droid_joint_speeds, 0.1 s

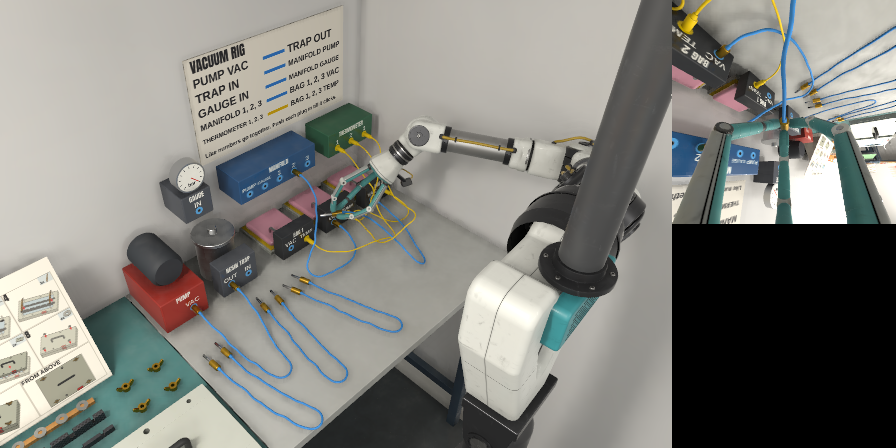R joints 30 63 -35 101 92 -53 -98, 624 -304 177, 42 58 -69, -51 79 35, 12, tips 0 -13 199, 12 8 199, -9 5 199. Torso joints 534. Base. Camera -149 555 1101, 51 -57 -64, -74 -67 0

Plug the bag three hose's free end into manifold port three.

[-0.03, 0.05, -0.04, 0.17, -0.60, 0.26, 0.86, 1.00, 0.000, 0.000, 0.000, 0.000, 0.000, 0.000, 0.000, 0.000, 0.000, 0.000, 0.000, 0.000, 0.00]
